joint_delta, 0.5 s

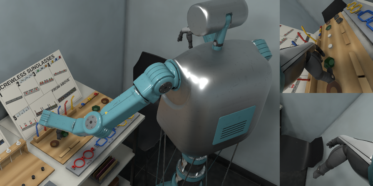R joints 35 10 -12 119 9 -112 16, 485 -201 309, 0 0 -100, 100 0 0, 96, tips 15 -12 123, 21 106 124, 4 106 125. L joints 7 48 3 52 90 -62 -83, 368 544 30, -1 0 -100, -80 60 0, 31, tips 16 -15 108, 16 -79 108, 6 -43 74. Torso joints 425. Base. Camera -757 772 1264, 66 -38 -65, -45 -89 7

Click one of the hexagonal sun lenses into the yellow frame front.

L517484498464500507465500t500500500i500500500m500500500 B500500500
